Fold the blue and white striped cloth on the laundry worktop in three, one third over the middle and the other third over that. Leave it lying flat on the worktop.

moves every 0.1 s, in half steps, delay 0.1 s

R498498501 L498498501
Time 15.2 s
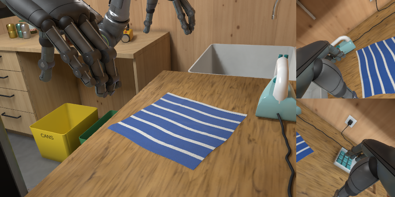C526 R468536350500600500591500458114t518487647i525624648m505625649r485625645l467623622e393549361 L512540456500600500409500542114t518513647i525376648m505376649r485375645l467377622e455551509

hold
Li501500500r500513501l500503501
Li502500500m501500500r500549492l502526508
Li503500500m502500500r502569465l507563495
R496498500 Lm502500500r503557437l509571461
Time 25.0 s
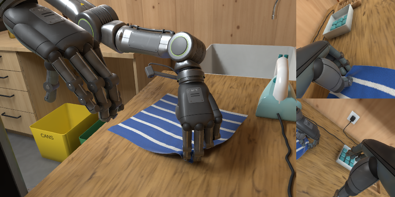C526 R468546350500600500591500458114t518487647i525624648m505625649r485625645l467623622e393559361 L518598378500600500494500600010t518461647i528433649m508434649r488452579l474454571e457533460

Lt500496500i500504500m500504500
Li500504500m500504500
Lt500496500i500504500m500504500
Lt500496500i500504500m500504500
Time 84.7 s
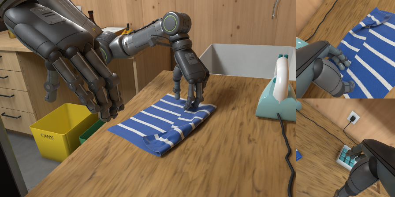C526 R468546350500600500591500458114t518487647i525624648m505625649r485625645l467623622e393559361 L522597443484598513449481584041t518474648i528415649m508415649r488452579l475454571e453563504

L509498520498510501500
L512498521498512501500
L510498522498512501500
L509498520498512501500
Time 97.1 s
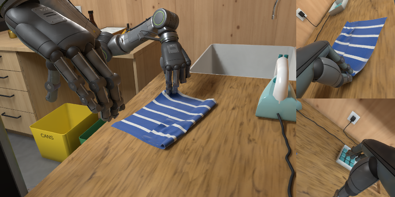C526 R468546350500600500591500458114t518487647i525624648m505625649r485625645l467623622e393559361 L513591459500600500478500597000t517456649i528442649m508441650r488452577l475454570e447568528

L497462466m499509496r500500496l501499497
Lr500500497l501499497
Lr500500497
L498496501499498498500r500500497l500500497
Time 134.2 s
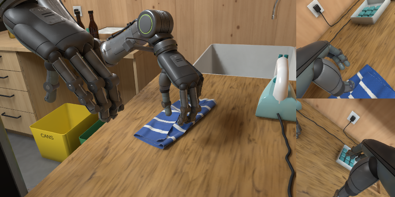C526 R468546350500600500591500458114t518487647i525624648m505625649r485625645l467623622e393559361 L514584406494600497441498581040t518473648i528415649m508415649r488452578l475454571e444562479

L546486637505510496500
L547494635507508497500
L548498628507508497500
L548498612505508497500
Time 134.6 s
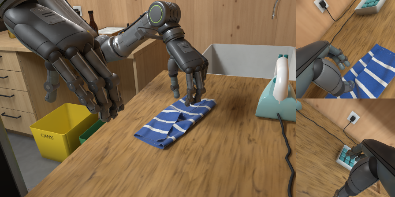C526 R468546350500600500591500458114t518487647i525624648m505625649r485625645l467623622e393559361 L522583427496600501445497584040t518473648i528415649m508415649r488452578l475454571e450563496

L534498579504506498500
hold
L505498515502502499500
hold
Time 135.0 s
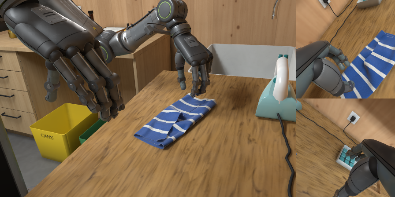C526 R468546350500600500591500458114t518487647i525624648m505625649r485625645l467623622e393559361 L526583437497600502448497585040t518473648i528415649m508415649r488452578l475454571e454562504

hold
hold
L465504481506488504500
L432510459511476510500
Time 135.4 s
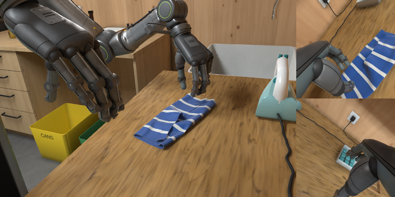C526 R468546350500600500591500458114t518487647i525624648m505625649r485625645l467623622e393559361 L526583436497600503447495585040t518473648i528415649m508415649r488452578l475454571e453562503

L410518445518466514500
L406522440518464516500
L412532444517466512500
L422540450513470509500
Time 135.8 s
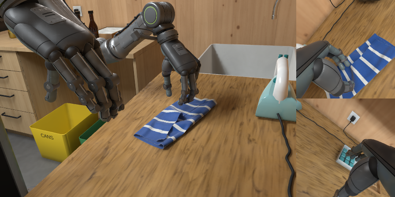C526 R468546350500600500591500458114t518487647i525624648m505625649r485625645l467623622e393559361 L511587428488599510433484573040t518473648i528415649m508415649r488452578l475454571e443567489

L442542465511478504500
L462540480508484503500
L481534491
L489530496
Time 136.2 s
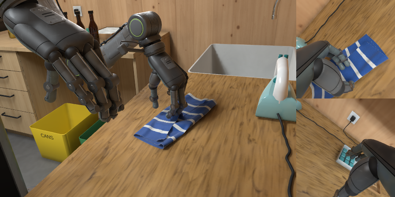C526 R468546350500600500591500458114t518487647i525624648m505625649r485625645l467623622e393559361 L504594423484598514426479564040t518473648i528415649m508415649r488452578l475454571e434570482

L499518494500504500500
L506508489498512501500
L512500483496518502500
L514498482496520502500
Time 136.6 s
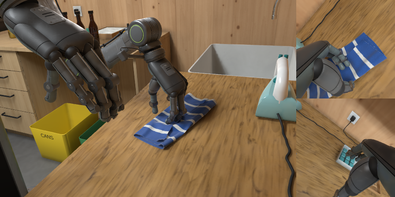C526 R468546350500600500591500458114t518487647i525624648m505625649r485625645l467623622e393559361 L505596422484598514429479568040t518473648i528415649m508415649r488452578l475454571e435569481

L514498482495520503500
L514498482495518503500
L509498487496514502500
hold
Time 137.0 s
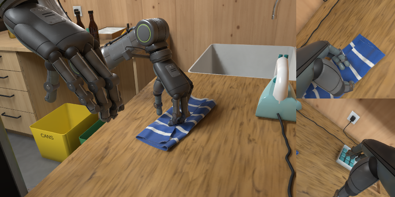C526 R468546350500600500591500458114t518487647i525624648m505625649r485625645l467623622e393559361 L507596419484598514437479575040t518473648i528415649m508415649r488452578l475454571e439567481

hold
hold
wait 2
L500474504
L503450512499502498500
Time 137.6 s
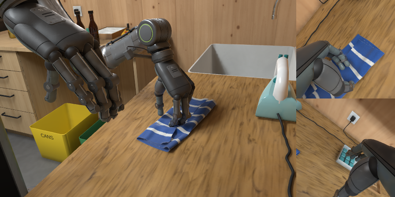C526 R468546350500600500591500458114t518487647i525624648m505625649r485625645l467623622e393559361 L507596418484598514438479576040t518473648i528415649m508415649r488452578l475454571e439566482

L519434531496506497500
L533434553494510496500
L551440576494512496500
L560448591491514495500
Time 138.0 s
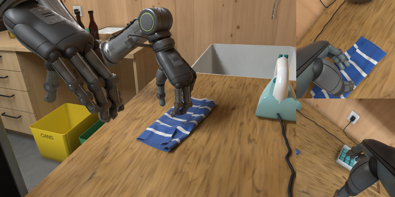C526 R468546350500600500591500458114t518487647i525624648m505625649r485625645l467623622e393559361 L511587423486598512440482578040t518473648i528415649m508415649r488452578l475454571e446564488

L563454603491514495500
L561460606491516495500
L560466609494516496500
L558468610494516496500
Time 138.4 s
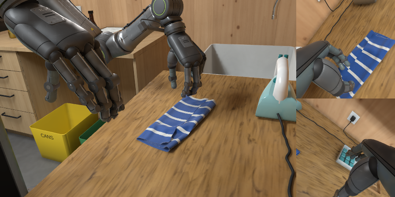C526 R468546350500600500591500458114t518487647i525624648m505625649r485625645l467623622e393559361 L521580439490599509447487584040t518473648i528415649m508415649r488452578l475454571e456560504

L557472613494514496500
L556476615494514496500
L555482618494514496500
L550486613494514496500
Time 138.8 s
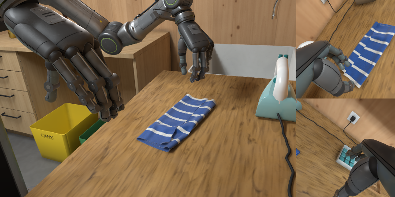C526 R468546350500600500591500458114t518487647i525624648m505625649r485625645l467623622e393559361 L531576457493600506454491588040t518473648i528415649m508415649r488452578l475454571e463554522

L534490583496510497500
hold
hold
hold
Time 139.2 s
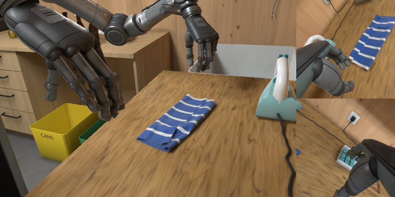C526 R468546350500600500591500458114t518487647i525624648m505625649r485625645l467623622e393559361 L537575469494600505459493591040t518473648i528415649m508415649r488452578l475454571e465550531

hold
hold
L498498501
hold
